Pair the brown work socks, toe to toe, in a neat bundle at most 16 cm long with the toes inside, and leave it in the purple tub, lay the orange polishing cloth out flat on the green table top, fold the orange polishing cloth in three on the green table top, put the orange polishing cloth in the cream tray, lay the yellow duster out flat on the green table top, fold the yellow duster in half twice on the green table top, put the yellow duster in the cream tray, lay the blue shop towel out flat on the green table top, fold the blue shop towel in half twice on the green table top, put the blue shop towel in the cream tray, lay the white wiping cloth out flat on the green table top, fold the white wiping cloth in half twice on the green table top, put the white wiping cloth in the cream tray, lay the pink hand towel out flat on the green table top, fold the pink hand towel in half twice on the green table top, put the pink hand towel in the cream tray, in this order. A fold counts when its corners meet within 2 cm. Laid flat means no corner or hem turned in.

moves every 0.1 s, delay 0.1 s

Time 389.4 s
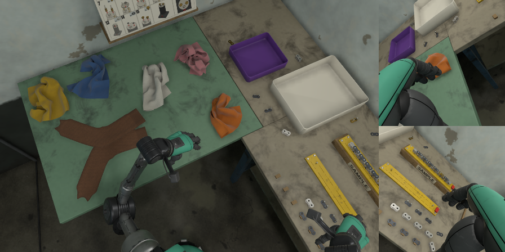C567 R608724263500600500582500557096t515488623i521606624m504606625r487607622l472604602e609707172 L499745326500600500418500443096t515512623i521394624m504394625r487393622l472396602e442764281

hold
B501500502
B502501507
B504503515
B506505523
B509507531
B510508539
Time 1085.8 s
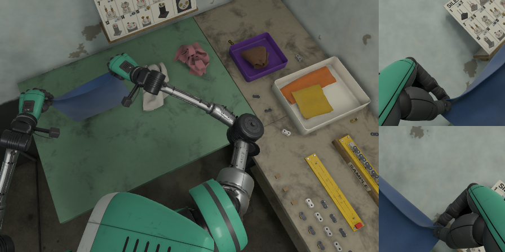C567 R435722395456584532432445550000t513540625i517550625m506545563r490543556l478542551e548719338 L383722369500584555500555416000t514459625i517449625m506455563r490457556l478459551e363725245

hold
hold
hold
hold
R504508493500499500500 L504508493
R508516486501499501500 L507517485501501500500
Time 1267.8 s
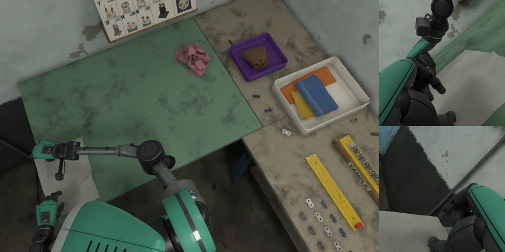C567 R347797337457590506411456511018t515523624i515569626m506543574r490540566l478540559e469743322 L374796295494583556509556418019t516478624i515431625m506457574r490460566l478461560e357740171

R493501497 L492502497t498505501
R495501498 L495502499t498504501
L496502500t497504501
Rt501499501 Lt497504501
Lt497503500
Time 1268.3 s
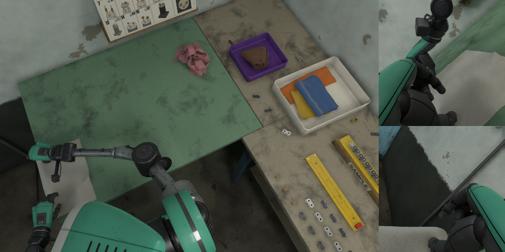C567 R344796336457590506411456511018t514523624i515569626m506543574r490540566l478540559e467743321 L371795294494583556510556418019t516478625i515431625m506457574r490460566l478461560e358739170

hold
Rt501499500 Lt497503500
Lt497503500
Rt501499500
hold
Rt501499500 Lt497503501
R500499500
R500495501500501500500
R500492503500502500500 Lt498503500
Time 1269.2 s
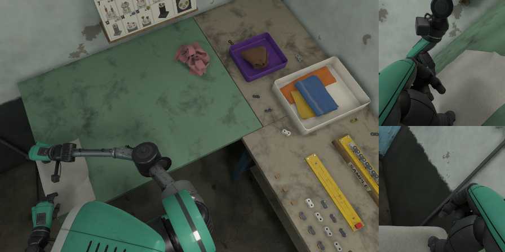C567 R344796336457590506411456511018t516524625i515569626m506543574r490540566l478540559e468743321 L371796294494583556510556418017t514476625i515431625m506457574r490460566l478461560e358739170

R502491504500502500500t500501500
R509492509500502500500
R520492515500504500500 Lt499503500
R531494521500505500500t499500500
R539496524500505500500
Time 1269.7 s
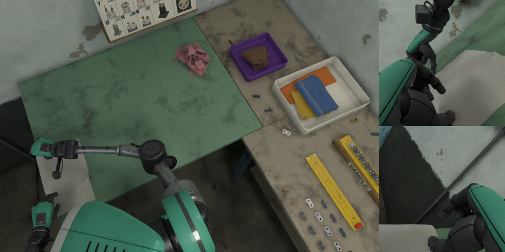C567 R351792341457590509411456516017t516524625i515569626m506543574r490540566l478540559e476745325 L371796294494583556510556418017t514476624i515431625m506457574r490460566l478461560e358739170

R539498525500504500500
R534501522500504500500
R528503518500503500500 Lt500502500
R526505516499503500500
R522504515499503500500e519500504
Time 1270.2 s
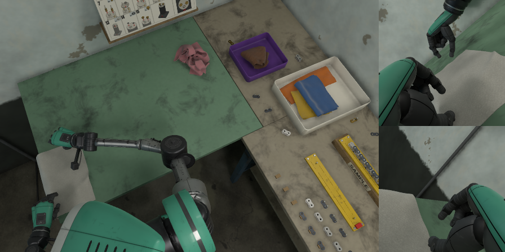C567 R368792352458590512413456522017t515524625i515569626m506543574r490540566l478540559e492748330 L371796294494583556510556418017t514476624i515431625m506457574r490460566l478461560e358739170

R517505511500503500500
R510506506500503500500
R504506502 Lt500502501
R500506501
R499506501
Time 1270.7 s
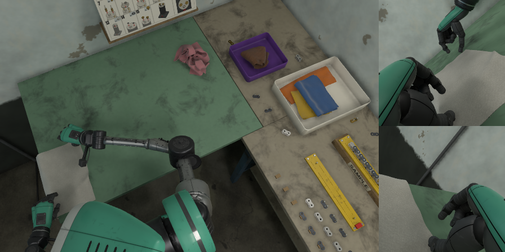C567 R373795356458590513414456526017t515524625i515569626m506543574r490540566l478540559e496749329 L371796294494583556510556418017t515476625i515431625m506457574r490460566l478461560e358739170

R499506500
R500504500
L500499500
L501496501500501500500
L502493501500502500500
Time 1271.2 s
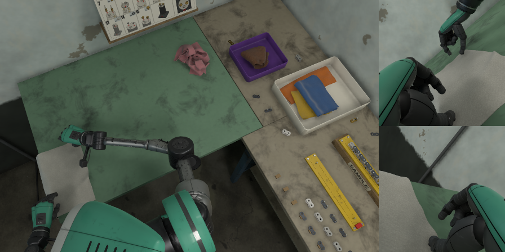C567 R373797356458590513414456526016t515525624i515569626m506543574r490540566l478540559e496750329 L371795294494583555509556418018t514477625i515431625m506457574r490460566l478461560e358739170

L502491501500502500500t501499499
L508491503500502500500
L519491507500503500500e488495512
Rt501498500 L530493510500504500500
L537495512500504500500
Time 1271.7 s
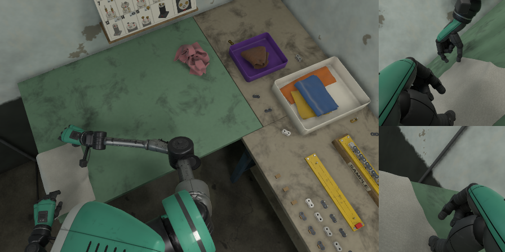C567 R373797356458590513414456526016t515525624i515569626m506543574r490540566l478540559e496750329 L378791296497583556505556417017t515476624i515431625m506457574r490460566l478461560e353736174

L540499513500503500500
Rt500498500 L541502514500503500500
L539504513500503500500
L532506510500503499500
L521507506500503499500
